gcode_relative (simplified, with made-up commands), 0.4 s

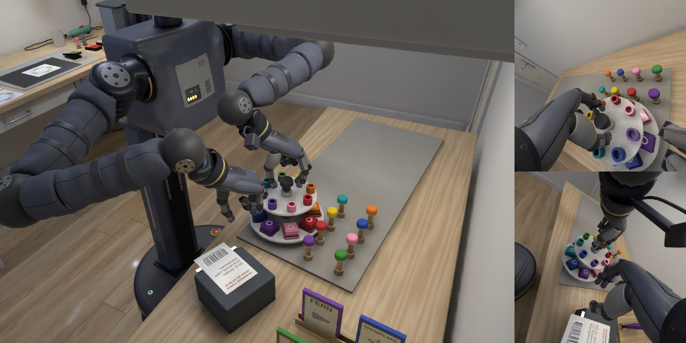R 444 -245 949, 0 0 -100, 38 93 0, 32, tips 15 23 124, 24 70 125, 7 71 125, -10 40 66, -21 39 59. L 459 -91 934, 0 0 -100, -72 -70 0, 42, tips 15 -19 124, 24 -75 126, 6 -75 126, -10 -40 66, -22 -39 60. Base. Camera 838 -717 1479, -49 66 -58, 82 57 -4

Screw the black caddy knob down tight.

T1 G91 G1 X0.0 Y0.0 Z0.0 A0.0 B0.0 C0.0 S32.3
T2 G91 G1 X0.0 Y0.0 Z0.0 A0.0 B0.0 C0.0 S32.2
T2 M100 (thumb) -0.2 -3.4 1.0
T2 M100 (index) 0.0 6.4 0.0
T2 M100 (middle) 0.0 6.0 0.0
